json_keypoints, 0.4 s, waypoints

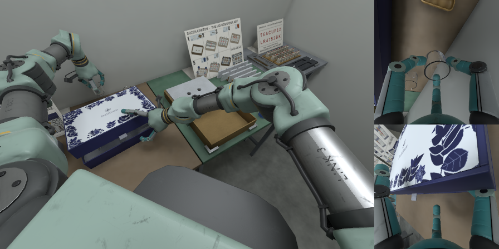R 375 352 94, -15 79 -60, 10 -59 -80, 116, tips 0 -99 138, 40 28 147, -44 26 147. L 500 705 109, 10 14 -98, -35 93 10, 45, tips 0 31 146, 27 -16 146, -26 -15 146. Base. Head 22 52. Camera 95 33 603, 56 22 -80, 37 -93 0
{"right": {"points": [392.1, 257.9, 166.3, 368.1, 392.6, 148.8, 381.2, 312.0, 39.9], "thumb": [0.0, -98.6, 138.3], "index": [39.5, 28.0, 146.7], "middle": [-44.1, 25.7, 146.8]}, "left": {"points": [487.9, 688.0, 226.7, 488.5, 735.6, 111.8, 511.4, 674.9, 105.2], "thumb": [0.0, 30.6, 145.7], "index": [27.0, -15.6, 145.9], "middle": [-25.9, -15.2, 146.1]}, "base": [0.0, 0.0, 0.000], "head": [0.380, 0.915]}

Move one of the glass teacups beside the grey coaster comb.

{"right": {"points": [391.4, 257.9, 166.3, 367.9, 392.4, 148.4, 381.6, 312.4, 40.2], "thumb": [0.0, -98.7, 138.4], "index": [39.7, 27.9, 146.4], "middle": [-43.8, 25.6, 146.8]}, "left": {"points": [443.0, 663.1, 304.1, 446.8, 703.0, 188.2, 464.2, 655.8, 183.5], "thumb": [0.0, 23.1, 143.3], "index": [17.0, -10.0, 142.5], "middle": [-16.0, -9.7, 142.6]}, "head": [0.382, 0.914]}
